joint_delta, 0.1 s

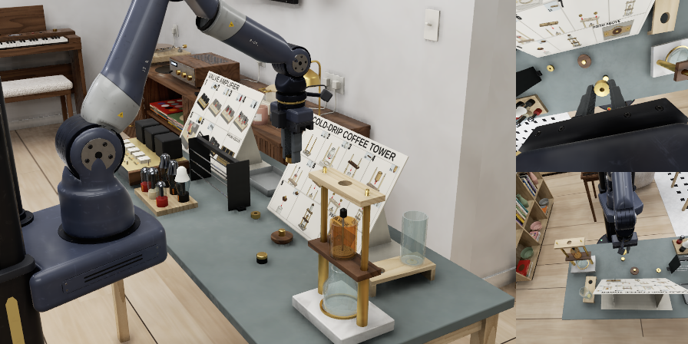R joints 14 36 85 0 59 -2, 511 -107 259, 1 0 -100, -20 -98 -1, 26. Torso joints 573. Base. Camera -497 -1098 762, 63 69 -36, 73 -68 -2

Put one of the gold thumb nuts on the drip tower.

R550472480495551458494 B500500500
